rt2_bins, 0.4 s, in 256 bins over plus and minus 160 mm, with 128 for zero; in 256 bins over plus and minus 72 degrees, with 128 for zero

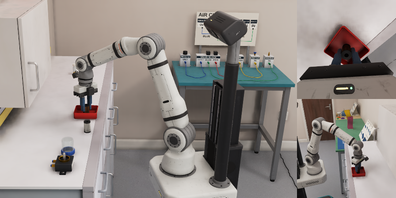R 422 -346 39, 0 0 -100, -84 -55 0, 28. Camera 611 1516 825, -24 -90 -37, -97 25 3

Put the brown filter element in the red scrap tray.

0 128 128 129 128 128 128 157
